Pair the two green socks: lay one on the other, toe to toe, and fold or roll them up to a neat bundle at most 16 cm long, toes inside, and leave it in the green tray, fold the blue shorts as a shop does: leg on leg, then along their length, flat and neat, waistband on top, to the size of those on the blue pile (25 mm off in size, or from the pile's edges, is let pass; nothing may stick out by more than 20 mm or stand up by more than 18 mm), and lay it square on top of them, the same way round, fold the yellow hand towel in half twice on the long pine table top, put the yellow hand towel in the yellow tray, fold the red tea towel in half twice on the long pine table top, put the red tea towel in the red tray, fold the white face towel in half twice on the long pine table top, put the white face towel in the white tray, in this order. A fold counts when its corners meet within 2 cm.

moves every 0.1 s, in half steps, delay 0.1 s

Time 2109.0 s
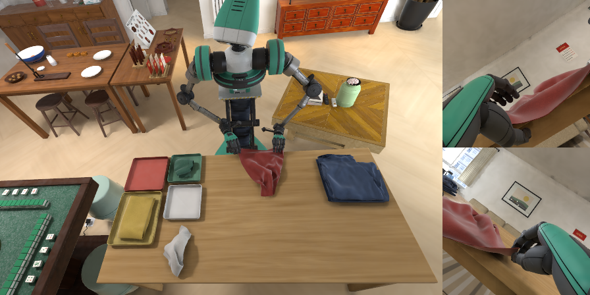C552 R502770455525567430522425437000t514553622i521565625m504565625r488563621l473565609e418730550 L560776454480540411509592539056t515489624i521418625m504417625r487417622l472415609e621715526

hold
hold
hold
hold
L500498500
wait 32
L499500498
hold
hold
hold
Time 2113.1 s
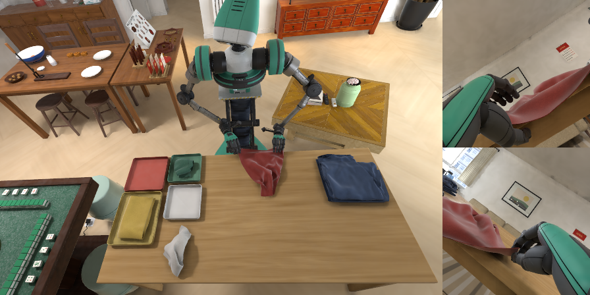C552 R502770455525567430522425437000t514553622i521565625m504565625r488563621l473565609e418730550 L560776454480540411508592539056t515489624i521418625m504417625r487417622l472415609e621715526

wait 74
L500498500
hold
hold
hold
hold
hold
hold
hold
hold
L499500498
hold
hold
hold
hold
hold
hold
hold
hold
hold
hold
hold
hold
hold
hold
hold
hold
hold
hold
hold
hold
hold
L500498500
hold
hold
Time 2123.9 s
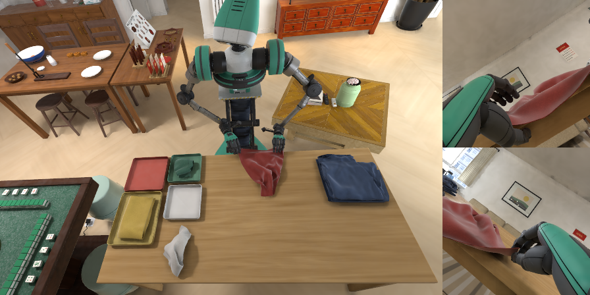C552 R502770455525567430522425437000t514553622i521565625m504565625r488563621l473565609e418730550 L560776454480540411508592539056t515489624i521418625m504417625r487417622l472415609e621714526

hold
hold
hold
hold
hold
hold
hold
hold
hold
L501498502
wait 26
L499498498
hold
hold
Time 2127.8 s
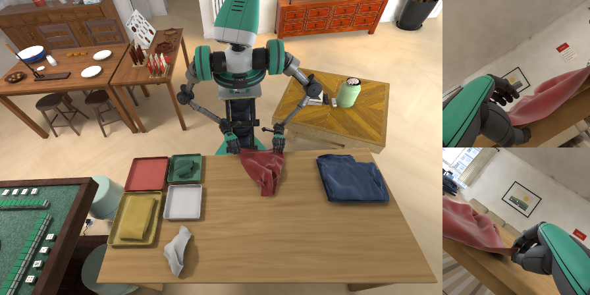C552 R502770455525567430522425437000t514553622i521565625m504565625r488563621l473565609e418730550 L560776454480540411508592539056t515489624i521418625m504417625r487417622l472415609e622714526

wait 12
L501498502
hold
hold
hold
hold
hold
hold
hold
hold
L499498498
hold
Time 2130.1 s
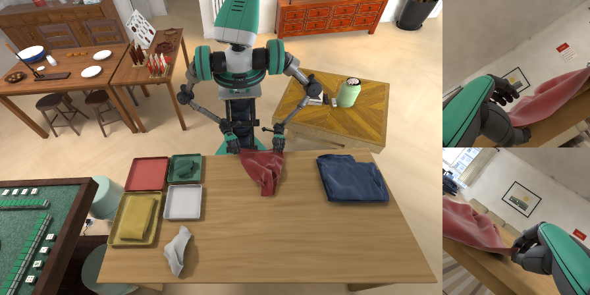C552 R502770455525567430522425437000t514553622i521565625m504565625r488563621l473565609e418730550 L560775454480540411508592539056t515489624i521418625m504417625r487417622l472415609e622714526

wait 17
L500498500
hold
hold
hold
hold
hold
hold
hold
hold
hold
hold
hold
hold
hold
L501498502
hold
hold
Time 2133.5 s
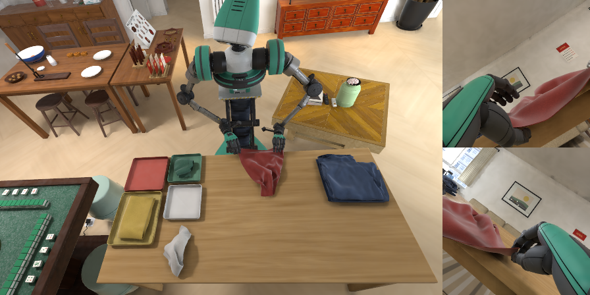C552 R502770455525567430522425437000t514553622i521565625m504565625r488563621l473565609e418730550 L560775454480540411508592539056t515489624i521418625m504417625r487417622l472415609e622714526

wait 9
L500498500
hold
hold
hold
hold
hold
L499498498
hold
hold
hold
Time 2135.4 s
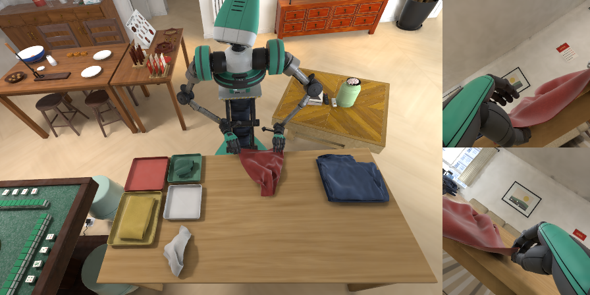C552 R502770455525567430522425437000t514553622i521565625m504565625r488563621l473565609e418730550 L560775454480540411508592539056t515489624i521418625m504417625r487417622l472415609e622714526

hold
L501500502
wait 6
L499498498
hold
L500498500
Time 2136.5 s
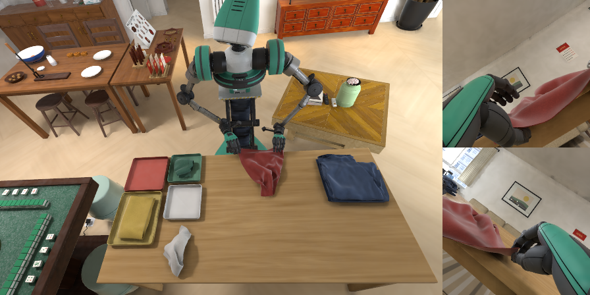C552 R502770455525567430522425437000t514553622i521565625m504565625r488563621l473565609e418730550 L560774454480540411508592539056t515489624i521418625m504417625r487417622l472415609e622714526

hold
hold
hold
hold
hold
hold
hold
hold
hold
hold
L500498500
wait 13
L500498500
hold
hold
hold
hold
hold
hold
hold
hold
L500498500
hold
hold
hold
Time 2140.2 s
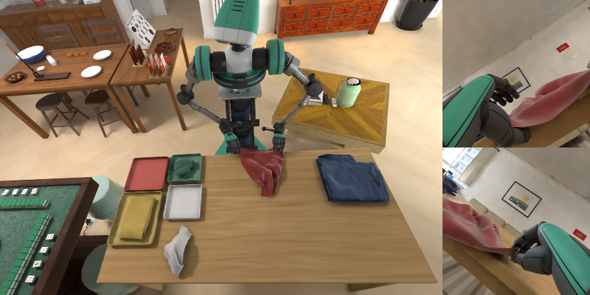C552 R502770455525567430522425437000t514553622i521565625m504565625r488563621l473565609e418730550 L560774454480540411508592539056t515489624i521418625m504417625r487417622l472415609e623713526

hold
hold
hold
hold
hold
L500498500
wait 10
L500498500
hold
hold
hold
hold
hold
hold
hold
hold
L500498500
hold
hold
hold
hold
hold
hold
L498498501
hold
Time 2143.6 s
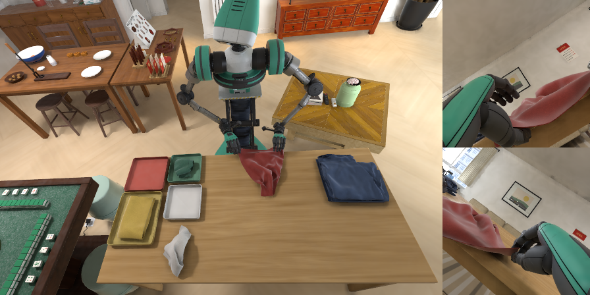C552 R502770455525567430522425437000t514553622i521565625m504565625r488563621l473565609e418730550 L560773454480540411508592539056t515489624i521418625m504417625r487417622l472415609e623713526

hold
hold
hold
hold
hold
hold
L500498500
hold
hold
hold
hold
hold
hold
hold
hold
hold
L500498500
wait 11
L500498500
hold
hold
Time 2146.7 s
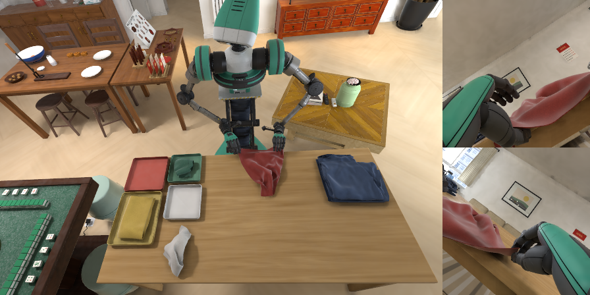C552 R502770455525567430522425437000t514553622i521565625m504565625r488563621l473565609e418730550 L560773454480540411508592539056t515489624i521418625m504417625r487417622l472415609e623712526

hold
hold
L500498500
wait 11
L500498500
hold
hold
hold
hold
hold
hold
hold
hold
hold
hold
L500498500
hold
hold
hold
hold
hold
hold
hold
L500498500
hold
hold
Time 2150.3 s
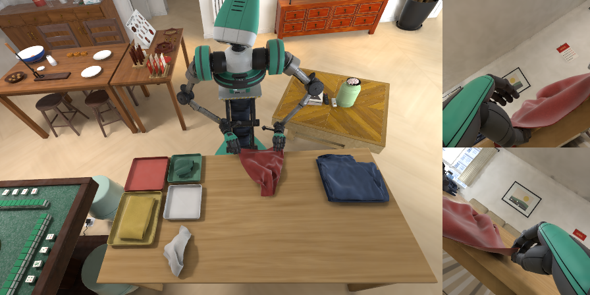C552 R502770455525567430522425437000t514553622i521565625m504565625r488563621l473565609e418730550 L560772454480540411508592539056t515489624i521418625m504417625r487417622l472415609e623712526

hold
hold
hold
hold
L500498500
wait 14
L500498500
hold
hold
hold
hold
hold
L501498502
hold
hold
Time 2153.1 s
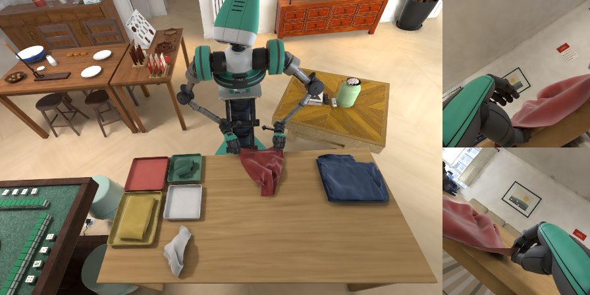C552 R502770455525567430522425437000t514553622i521565625m504565625r488563621l473565609e418730550 L560771454480540411508592539056t515489624i521418625m504417625r487417622l472415609e624712527

hold
hold
hold
hold
hold
hold
hold
L500498500
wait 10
L500498500
hold
hold
hold
hold
hold
hold
hold
L498498501
hold
hold
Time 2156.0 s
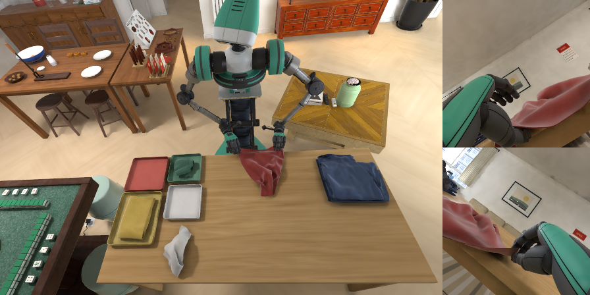C552 R502770455525567430522425437000t514553622i521565625m504565625r488563621l473565609e418730550 L560771454480540411508592539056t515489624i521418625m504417625r487417622l472415609e624711527

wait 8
L500498500
hold
hold
hold
hold
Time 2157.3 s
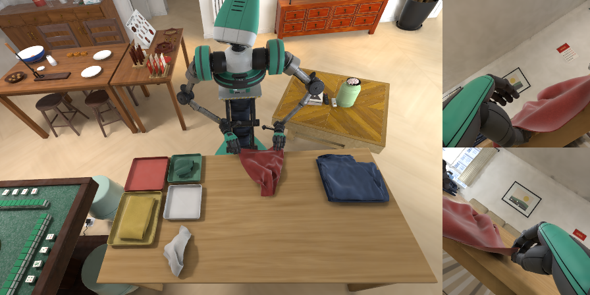C552 R502770455525567430522425437000t514553622i521565625m504565625r488563621l473565609e418730550 L560771454480540411508592539056t515489624i521418625m504417625r487417622l472415609e624711527

hold
hold
hold
hold
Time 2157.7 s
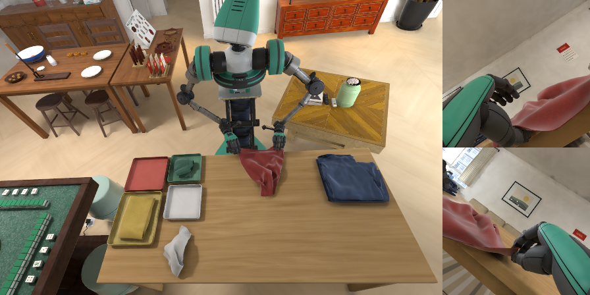C552 R502770455525567430522425437000t514553622i521565625m504565625r488563621l473565609e418730550 L560771454480540411508592539056t515489624i521418625m504417625r487417622l472415609e624711527

L499498498
hold
L502498499
hold
hold
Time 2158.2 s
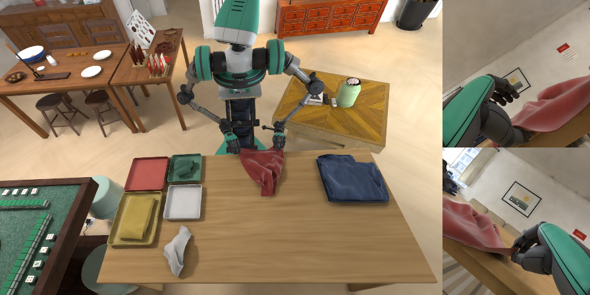C552 R502770455525567430522425437000t514553622i521565625m504565625r488563621l473565609e418730550 L560770454480540411508592539056t515489624i521418625m504417625r487417622l472415609e624711527

hold
hold
hold
hold
hold
hold
hold
L498498501
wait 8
L500498500
hold
hold
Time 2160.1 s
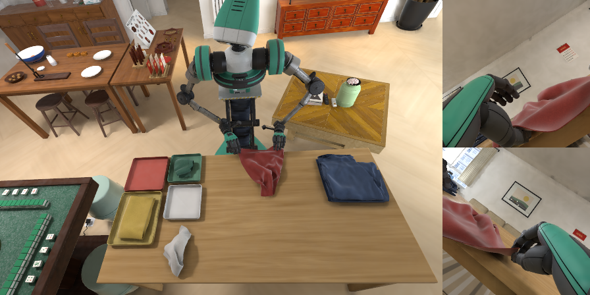C552 R502770455525567430522425437000t514553622i521565625m504565625r488563621l473565609e418730550 L560770454480540411508592539056t515489624i521418625m504417625r487417622l472415609e624711527

hold
hold
hold
hold
hold
hold
hold
L500498500
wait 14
L500498500
hold
hold
hold
hold
hold
hold
hold
hold
hold
hold
L500498500
hold
hold
hold
hold
hold
hold
hold
hold
hold
hold
L500498500
hold
hold
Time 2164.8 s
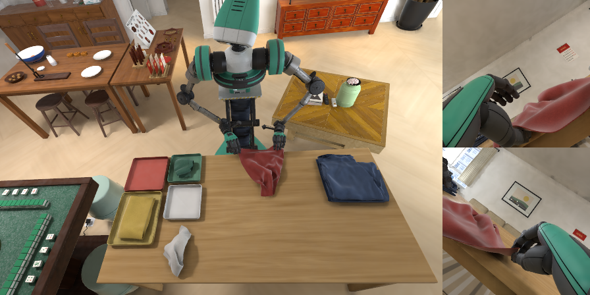C552 R502770455525567430522425437000t514553622i521565625m504565625r488563621l473565609e418730550 L560769454480540411508592539056t515489624i521418625m504417625r487417622l472415609e625711527

hold
hold
hold
hold
hold
hold
hold
hold
hold
L500498500
hold
hold
hold
hold
hold
hold
hold
hold
hold
L500498500
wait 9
L500498500
hold
hold
hold
hold
hold
hold
hold
hold
L500498500
hold
hold
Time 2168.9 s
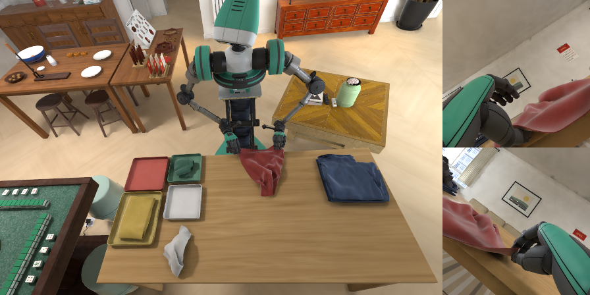C552 R502770455525567430522425437000t514553622i521565625m504565625r488563621l473565609e418730550 L560769454480540411508592539056t515489624i521418625m504417625r487417622l472415609e625710527

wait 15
L500498500
hold
hold
hold
hold
hold
hold
hold
hold
hold
hold
hold
hold
L500498500
hold
hold
hold
hold
hold
hold
hold
L500498500
hold
hold
hold
hold
hold
hold
hold
hold
hold
hold
hold
hold
hold
L500498500
hold
hold
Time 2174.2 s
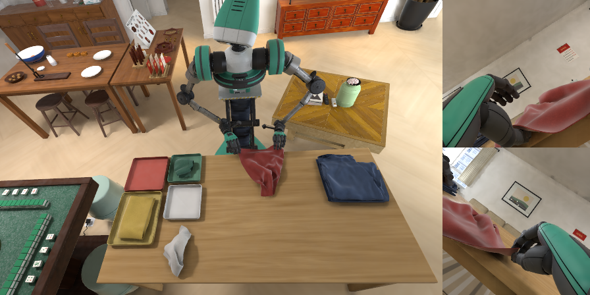C552 R502770455525567430522425437000t514553622i521565625m504565625r488563621l473565609e418730550 L560768454480540411508592539056t515489624i521418625m504417625r487417622l472415609e625710527

hold
hold
hold
hold
hold
hold
hold
hold
hold
hold
L500498500
hold
hold
hold
hold
hold
hold
hold
hold
hold
hold
L500498500
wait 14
L500498500
hold
hold
hold
hold
hold
hold
hold
hold
hold
hold
hold
hold
L500498500
hold
hold
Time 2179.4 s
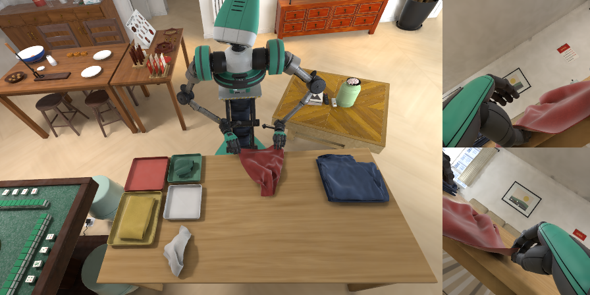C552 R502770455525567430522425437000t514553622i521565625m504565625r488563621l473565609e418730550 L560767454480540411508592539056t515489624i521418625m504417625r487417622l472415609e626709527

hold
hold
hold
hold
hold
hold
hold
L500498500
hold
hold
hold
hold
hold
hold
hold
hold
hold
hold
hold
L500498500
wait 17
L500498500
hold
hold
hold
hold
hold
hold
hold
hold
hold
hold
hold
L500498500
hold
hold
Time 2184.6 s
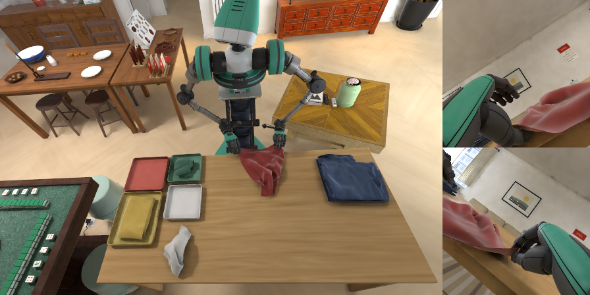C552 R502770455525567430522425437000t514553622i521565625m504565625r488563621l473565609e418730550 L560767454480540411508592539056t515489624i521418625m504417625r487417622l472415609e626709527

hold
hold
hold
hold
L500498500
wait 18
L500498500
hold
hold
hold
hold
hold
hold
hold
hold
hold
hold
L500498500
hold
hold
hold
hold
L500498500
hold
hold
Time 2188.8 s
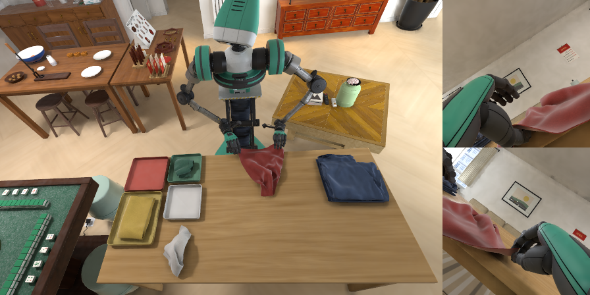C552 R502770455525567430522425437000t514553622i521565625m504565625r488563621l473565609e418730550 L560766454480540411508592539056t515489624i521418625m504417625r487417622l472415609e626708527

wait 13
L500498500
hold
hold
hold
hold
L502500499
hold
hold
hold
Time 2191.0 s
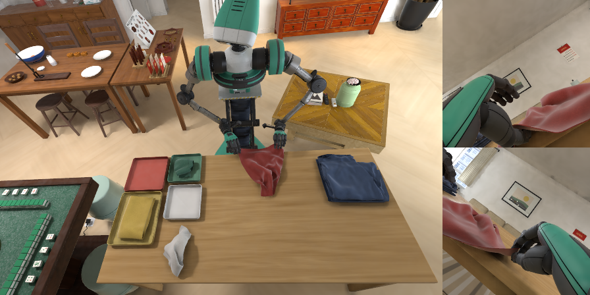C552 R502770455525567430522425437000t514553622i521565625m504565625r488563621l473565609e418730550 L560766453480540411508592539056t515489624i521418625m504417625r487417622l472415609e626708527

L500498500
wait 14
L500498500
hold
hold
hold
hold
hold
hold
hold
hold
hold
hold
hold
L500498500
hold
hold
hold
hold
hold
hold
hold
hold
L500498500
hold
hold
hold
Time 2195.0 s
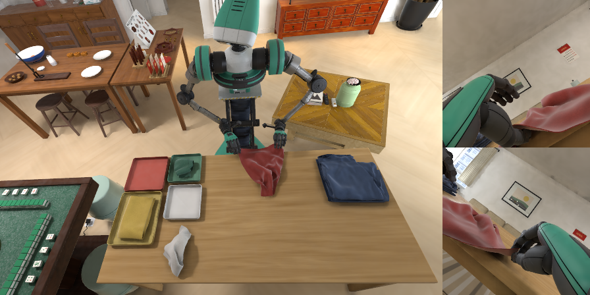C552 R502770455525567430522425437000t514553622i521565625m504565625r488563621l473565609e418730550 L560765453480540411508592539056t515489624i521418625m504417625r487417622l472415609e627708527

hold
hold
hold
hold
hold
hold
hold
hold
hold
hold
L500498500
hold
hold
hold
hold
hold
hold
hold
hold
hold
hold
hold
hold
L500498500
hold
hold
hold
hold
hold
hold
hold
hold
hold
L500498500
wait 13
L500498500
hold
hold
hold
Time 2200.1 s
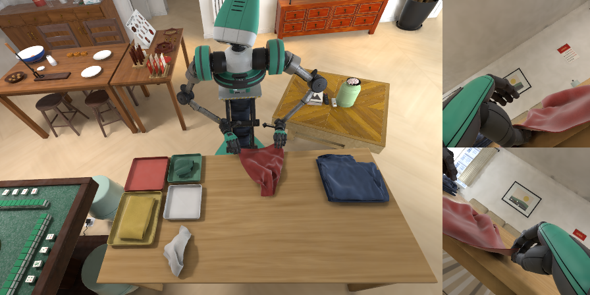C552 R502770455525567430522425437000t514553622i521565625m504565625r488563621l473565609e418730550 L560764453480540411508592539056t515489624i521418625m504417625r487417622l472415609e627707527

hold
hold
hold
hold
hold
hold
hold
hold
hold
L500498500
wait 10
L502498499
hold
hold
hold
hold
L498500501
hold
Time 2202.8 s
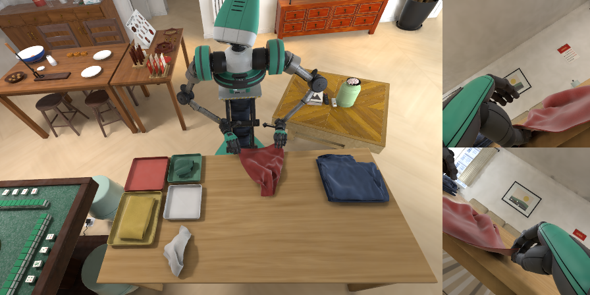C552 R502770455525567430522425437000t514553622i521565625m504565625r488563621l473565609e418730550 L561764453480540411508592539056t515489624i521418625m504417625r487417622l472415609e627707527

hold
hold
hold
hold
hold
hold
L500498500
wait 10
L502500499
hold
hold
